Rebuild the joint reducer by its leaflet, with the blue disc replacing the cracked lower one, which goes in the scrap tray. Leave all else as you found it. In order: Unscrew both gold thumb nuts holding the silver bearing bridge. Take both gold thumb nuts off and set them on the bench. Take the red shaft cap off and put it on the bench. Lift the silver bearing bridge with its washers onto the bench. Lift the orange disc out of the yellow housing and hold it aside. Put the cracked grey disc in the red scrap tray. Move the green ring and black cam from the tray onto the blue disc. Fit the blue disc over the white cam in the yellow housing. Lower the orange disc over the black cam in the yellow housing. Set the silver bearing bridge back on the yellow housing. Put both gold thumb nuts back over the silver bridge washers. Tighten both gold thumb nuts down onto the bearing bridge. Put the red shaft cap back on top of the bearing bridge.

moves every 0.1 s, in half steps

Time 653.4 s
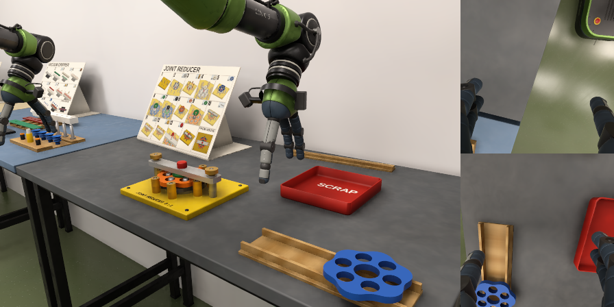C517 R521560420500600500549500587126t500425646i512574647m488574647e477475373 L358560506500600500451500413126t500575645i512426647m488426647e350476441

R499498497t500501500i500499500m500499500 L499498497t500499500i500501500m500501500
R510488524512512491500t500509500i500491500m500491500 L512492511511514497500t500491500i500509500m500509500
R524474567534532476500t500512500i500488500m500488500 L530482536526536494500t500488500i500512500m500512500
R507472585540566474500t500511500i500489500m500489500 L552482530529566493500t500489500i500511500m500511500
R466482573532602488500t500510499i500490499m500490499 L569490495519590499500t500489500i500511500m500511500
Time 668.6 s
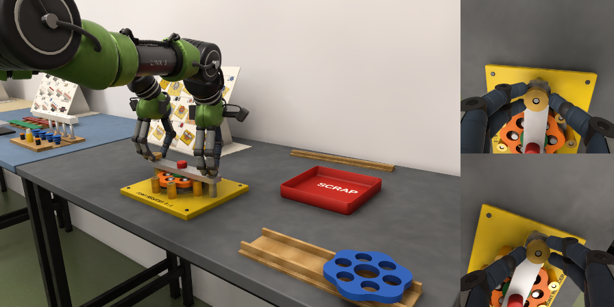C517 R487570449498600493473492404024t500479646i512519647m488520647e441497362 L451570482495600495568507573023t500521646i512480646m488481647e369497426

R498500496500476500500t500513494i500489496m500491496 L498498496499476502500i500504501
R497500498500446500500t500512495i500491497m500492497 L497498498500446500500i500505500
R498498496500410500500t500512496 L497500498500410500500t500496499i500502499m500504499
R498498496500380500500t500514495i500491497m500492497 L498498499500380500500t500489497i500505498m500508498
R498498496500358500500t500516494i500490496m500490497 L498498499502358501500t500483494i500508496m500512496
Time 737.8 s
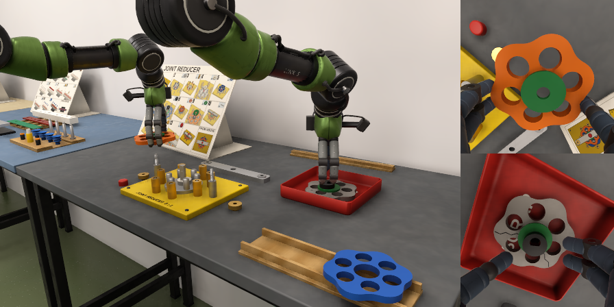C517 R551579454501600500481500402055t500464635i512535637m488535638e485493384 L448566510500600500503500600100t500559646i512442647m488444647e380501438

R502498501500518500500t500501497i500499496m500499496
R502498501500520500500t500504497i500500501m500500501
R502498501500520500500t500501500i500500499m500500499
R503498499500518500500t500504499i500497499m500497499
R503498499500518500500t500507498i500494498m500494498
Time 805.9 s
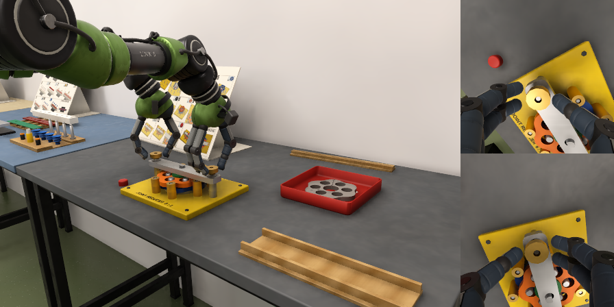C517 R487569449495600495426493433035t500473645i512525646m488525646e439497363 L450569481493600498596508525036t500527645i512475647m488474646e369497428

R500498500
hold
hold
hold
R499500497t500503500i500496500m500497500 L498500499502500501500t500496500i500505500m500503500
R499502497t500504500m500496500 L497500501m500504500
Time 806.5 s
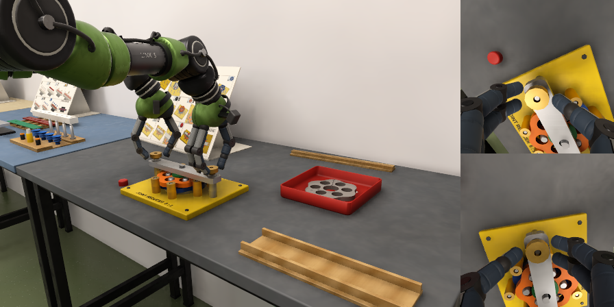C517 R487569449495600495429493430034t500474645i512525646m488525646e439497363 L451570481493600498595507530034t500526645i512475647m488474646e368497427

Rt500504500i500496500 Lt500496500i500505500
Rt500504500i500496500m500496500 L498500499t500496501i500505500m500504501
Rt500504500i500496500m500496500 Lt500496501i500505500m500504501
R498500499500504500500t500499500i500496500m500496500 L497500498501506498500t500501500i500505500m500504500
R498500499500528500500i500496500m500501500 L497500498500530500500t500501500i500501500m500506500
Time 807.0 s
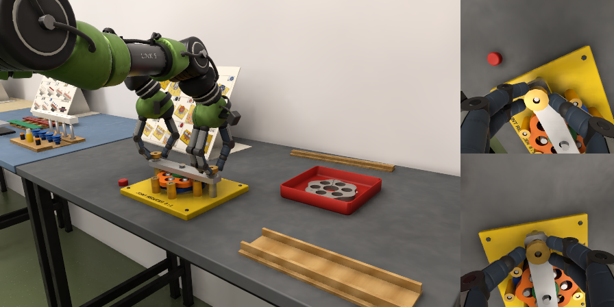C517 R487570449495600495428493430024t500478645i512519646m488520646e439497363 L451570481493600498595507529024t500522646i512482647m488480647e368497427

R499500497500558500500i500495500 L498500496500560500500t500501499m500506499
R499498497500596500500t500505499i500499499m500498499 L499500497500596500500m500505500
R499498497500626500500t500510497i500495498m500493498 L499498497500626500500t500494498i500504499m500502499
R500498500500646500500t500515495i500492496m500488497 L499498497498646499500t500487496i500509497m500504498
R501498498499656497500t500516494i500489496m500489497 L499498497499654497500t500482494i500513496m500508497
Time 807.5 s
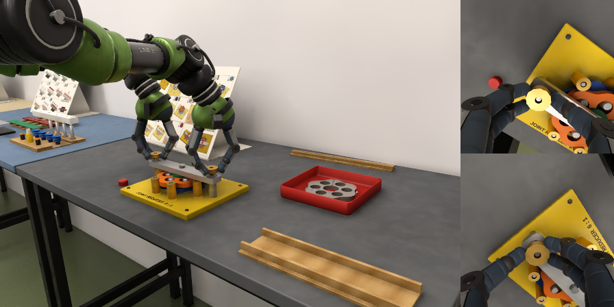C517 R487570448491600499401491485021t500479645i512516646m488518646e440495368 L450570481492600504594509467022t500523645i512483647m488485646e372495432

R499498497498658496500 L499496497498658496500t500482493i500513495m500510496
R499496497498658496500t500514495m500489496 L497496498497658498500t500483494
R499496497497658498500 L497496498497660501500
R499496497498658499500 L497496498497658501500i500514495
R499496497497658501500 L497496498497658501500
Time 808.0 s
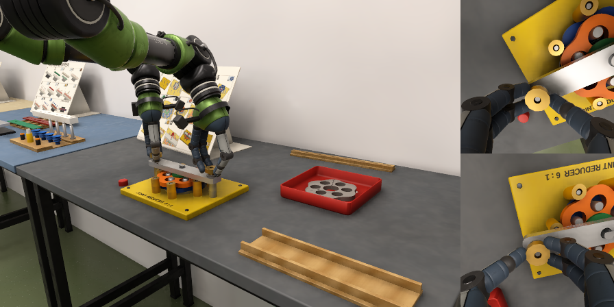C517 R487570448496600507440492580020t500480644i512516646m488518646e446488382 L450570481500600509516509402020t500521645i512483647m488485646e383488441

R499496497497658501500 L497496498496658502500
R499496497497658501500 L497496498498658503500
R499496497497660501500 L497496498498660503500
R499496497498660503500 L497496498501658503500
R499496497498660503500 L497496498501658503500
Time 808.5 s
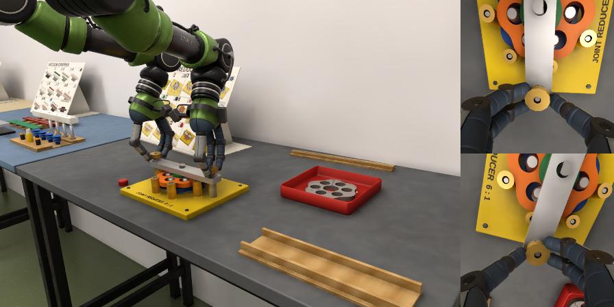C517 R487570449505600507542492590020t500480644i512516646m488518646e454481389 L450570481507600504421508440020t500521645i512483647m488485646e394480444

R499496497500658504500 L495496497501658503500
R499496497501660503500 L497496498501658503500
R499496497501660503500 L497496498501658503500
R499496497501660503500 L496496500502658504500
R499498497502660504500 L496496500502658504500
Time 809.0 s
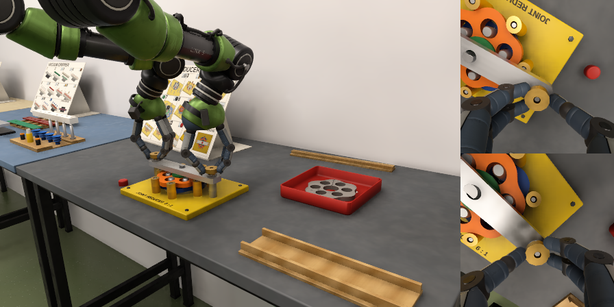C517 R487570449508600499599492506020t500479644i512516646m488517645e455486381 L450570482508600495409509541020t500521645i512483647m488484646e390485436

R499498497503660502500 L496496500503660502500
R499498497503660502500 L497496498502660501500
R499496497503660502500 L497496498503660499500
R499496497503660499500 L497498498503658499500
R499498497503656499500 L497496498504654498500
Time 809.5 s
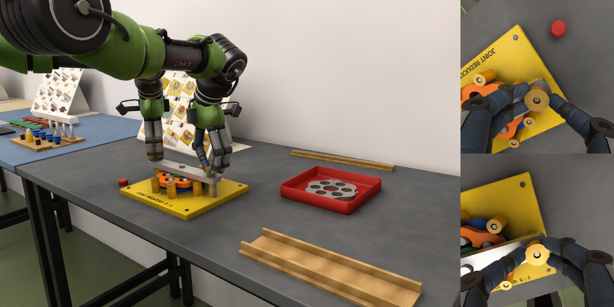C517 R487570449503600492552491415020t500479645i512515646m488517645e447494368 L451570481499600491494509599020t500521645i512483647m488484646e378494428

R498498499505638498500 L498496499504638498500
R498496499505616498500 L497496501502616497500
R498496499505576498500 L497496501502576497500
R498496499504542498500 L497496501502542497500
Lt500485495i500515494m500511496
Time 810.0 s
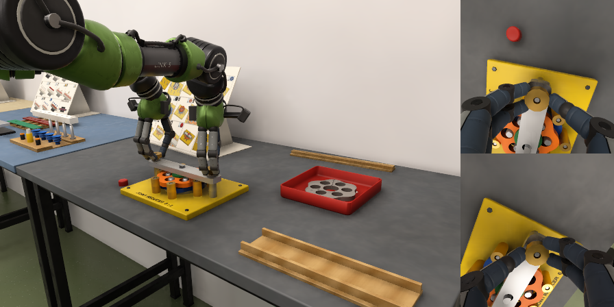C517 R487570449498600493483493402020t500479644i512515646m488517645e442497362 L451570481494600495561507579020t500521645i512483647m488484646e370497426

Rt500513496i500493497m500492497
Rt500514495i500492497m500491497
Rt500510497i500495498m500494498
Rt500508498i500496499m500495499 Lt500489496i500511496m500509497
Rt500503500i500498500m500498500 Lt500496499i500504499m500503499
R497494501500496500500t500499500i500501500m500501500 L497494501498494499500t500501500i500499500m500499500
R496496500500472500500t500498500i500502500m500502500 L497494501498470499500t500502500i500498500m500498500
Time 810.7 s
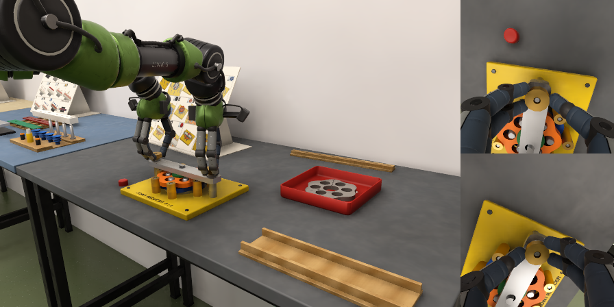C517 R487570449498600493482493402024t500477645i512517646m488519646e441497362 L450570481494600496562507578023t500522645i512482647m488482647e370497426

R496496500500440500500t500497499i500503499m500503499 L496496500498438499500t500503500i500497500m500497500
R497498498500402500500t500497500i500503500m500503500 L496498500498402499500t500504500i500496500m500497500
R497498498500374500500i500502500m500503500 L498498499500372500500t500505500i500493500m500493500
R498498499502356501500 L500498500501354498500m500494500
R497498501502346501500i500504500m500502500 L500498500503346499500t500501500
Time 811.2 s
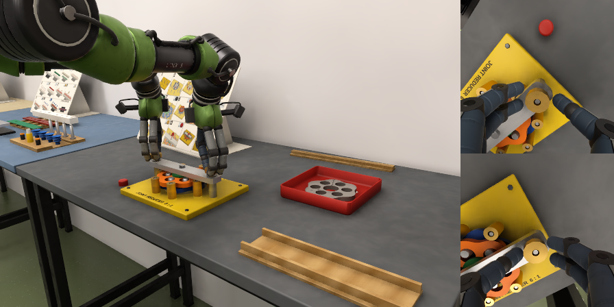C517 R487570448504600493551492415030t500474645i512520646m488522646e446495366 L450570481500600491494509599036t500528645i512475647m488475647e375495427

R497496501501342503500i500505500m500502500 L497498501503342502500
R497496501501342503500 L497496501502342501500
R496496500501342503500t500499500m500502500 L496496500501342503500
R495496497501342503500 L494496499501342503500
R496496495498342503500 L495496497498342503500
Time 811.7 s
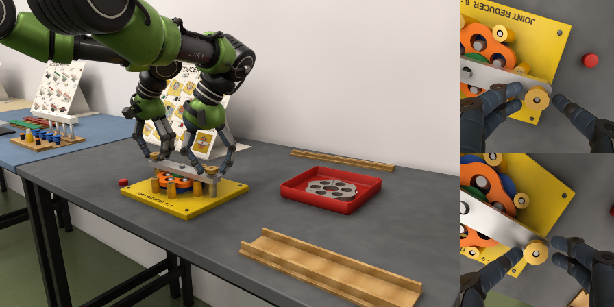C517 R487570449508600501600492505034t500474645i512525646m488525646e454488378 L450570481508600497410508542036t500527645i512474647m488474647e389487435

R496496495496342502500 L495496497498342503500
R496496495497342501500m500501501 L496496495499342502500
R498496496497342501500 L494496494497342501500
R498494496497342501500i500501500 L494496494497342501500
R498494495497342498500 L496496495497342501500
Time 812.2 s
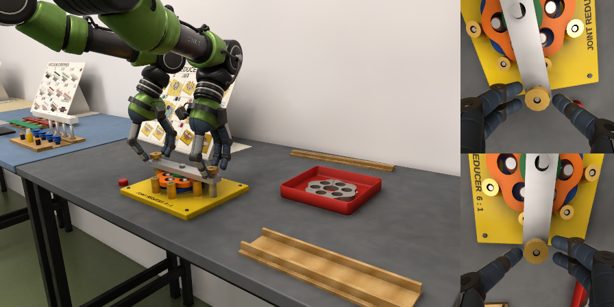C517 R487570449503600507543492590035t500473645i512525646m488526647e455481389 L450570481507600505420508441036t500527645i512474647m488474647e394480443

R498496496498342499500 L498496496497342501500
R498498495498342499500 L498496495497342498500
R500498496497340498500 L500496496497340498500
R500496496498340496500 L498498495497340498500
R502496497500340496500 L500498496498340499500
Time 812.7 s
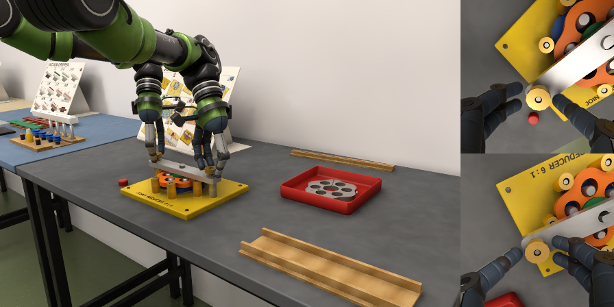C517 R487570449495600506441492580036t500473645i512526646m488526647e447486384 L450570481499600508515508401036t500527645i512474647m488474647e385486443

R499498497499342497500 L500498496499342497500
R501498498499342497500 L502496497499342497500
R501498498502342497500 L501496498500342496500
R501498498502342497500 L501496498500342496500
R501498498504344498500 L501498498502344497500
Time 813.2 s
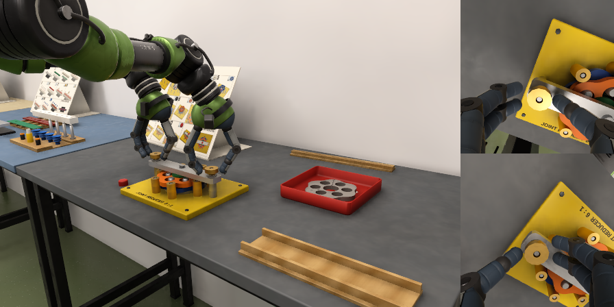C517 R487570448491600498401491486036t500473645i512526646m488526647e441494370 L450570481491600502594509466036t500527645i512474647m488474647e373494433

R502496501504362498500 L503498499502360497500
R503496502504384498500 L504498500503384495500
R503496502504424498500 L504496500503424495500
R502498501504458498500
hold
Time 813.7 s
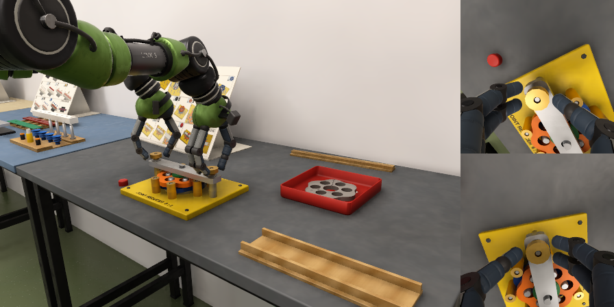C517 R488570449495600495428493431036t500473645i512526646m488526647e440497363 L451570481493600498596507528036t500527645i512474647m488474647e368497428

hold
R498498499
hold
Rt500503501i500497501m500495500 Lt500497500i500505499m500504500
Rt500504501i500496501m500494500 L499502497t500496500i500506499m500505500
Rt500504500i500496500 L499502497500498500500t500496501i500506500m500505500
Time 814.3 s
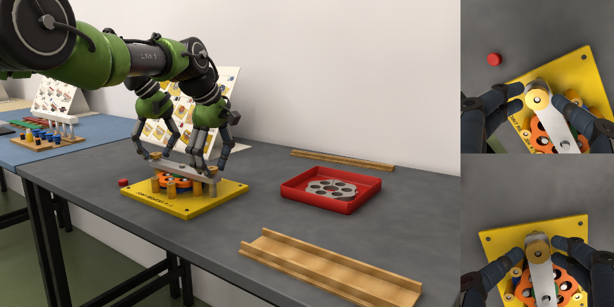C517 R487570449495600495429493430031t500475646i512524647m488523647e439497363 L451570481493600498596507529031t500525645i512477647m488477647e368497427

Rt500506500i500494500m500494500 Lt500496500i500505500m500505500
Rt500506500i500494500m500494500 L498500499t500495500i500505500m500505500
Ri500495500m500497500 Lt500494500i500505500m500505500
R498500499502506501500t500500499i500494499m500500499 L498500499500506500500t500500499i500501500m500505500
R499500497502530501500t500505498i500497499m500495498 L499500497500530500500t500496499i500503499m500503499
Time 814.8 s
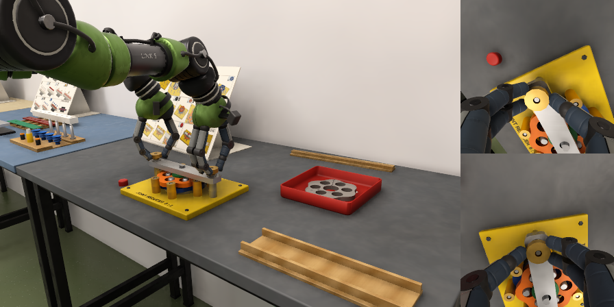C517 R488570449495600495429493430023t500479646i512518647m488520647e439497363 L451570481493600498595507529023t500522646i512481647m488482647e368497427

R499500497500560500500t500512496i500493498m500490497 L498500496499560502500t500490496i500508497m500507497
R499500497499596502500t500515495i500492497m500488497 L498500496499598502500t500484495i500511496m500510496
R499500497500626500500t500514495m500489497 L498500496500626500500t500487496i500509497m500507498
R499500497500646500500t500514495i500492497 L498498496498646499500t500486495i500509497m500507497
R499498497499654497500t500515495i500490497m500488496 L498498496498654499500t500485494i500510496m500509497
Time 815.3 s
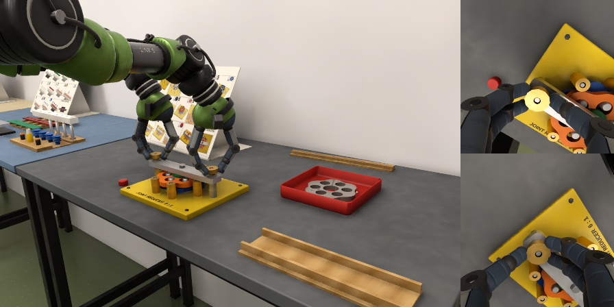C517 R488570449491600500401491485021t500480645i512517647m488519647e440495368 L451570481492600504594509467021t500521645i512483646m488483646e372495432

R499498497498658496500t500516494i500489496m500486495 L498498496497658498500t500483494i500512496m500510496
R499498497497658498500t500517494i500488496 L498498496497658498500t500484494
R499498497497660498500 L497498498496658500500
R498498499498658499500 L497498498497658501500
R498498499497658501500 L497498498497660501500
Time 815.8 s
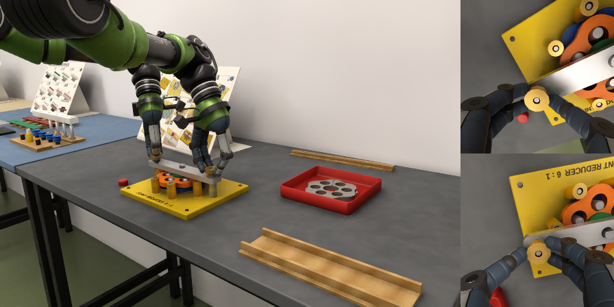C517 R487570448496600507440492580020t500481645i512517647m488518647e446488382 L450571481500600509516509402021t500521645i512482646m488483646e383487442

R498498499497658501500 L495498497497660501500
R498498499497660501500 L497498498498660503500
R498498499499660502500 L496498500500658504500
R500498500499660502500 L496496500500658504500
R500498500501660503500 L496496500500658504500
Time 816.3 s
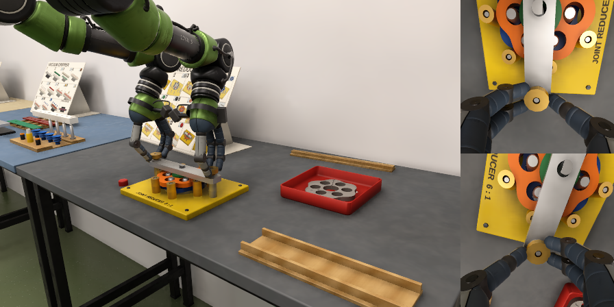C517 R487570448505600507542492590020t500480645i512517646m488518647e454481389 L450571481508600505421509439021t500520645i512482647m488483646e394480444

R500498500501660503500 L496498500501658503500
R500498500501660503500 L498498499501658503500
R500498500501660503500 L498498499501658503500
R500498500502660504500 L498498499502658504500
R500498500503660502500 L498498499503658502500
